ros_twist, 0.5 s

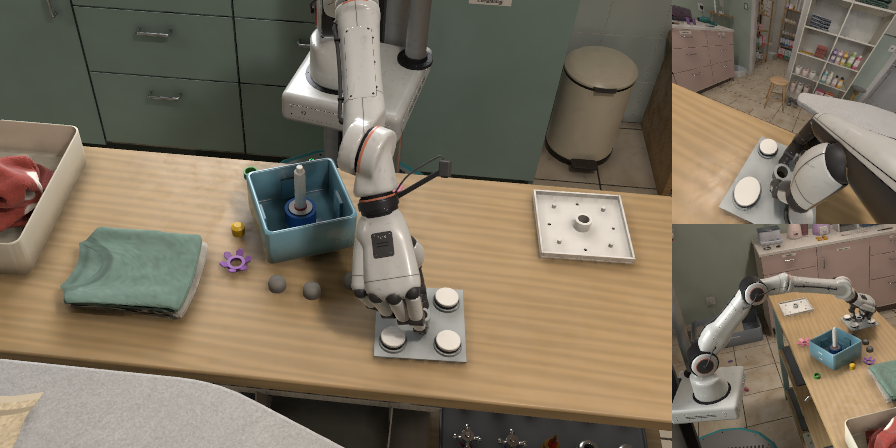R 780 383 32, -9 33 -94, 97 24 -1, 12, tips 21 43 176, 22 88 178, 9 64 89, -14 60 80, -31 59 72. Camera 1607 500 1087, -66 -22 -72, -32 95 1

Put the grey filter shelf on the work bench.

twist: {linear: {x: -0.001, y: 0.002, z: -0.012}, angular: {x: 0.00, y: 0.00, z: 0.00}}
gripper: {position: 0.016}
thumb: {thumb_x: -0.005, thumb_y: -0.058, thumb_z: 0.018}
index: {index_x: -0.009, index_y: 0.061, index_z: 0.019}
middle: {middle_x: 0.000, middle_y: 0.000, middle_z: 0.000}
ring: {ring_x: 0.000, ring_y: 0.000, ring_z: 0.000}
little: {little_x: 0.000, little_y: 0.000, little_z: 0.000}
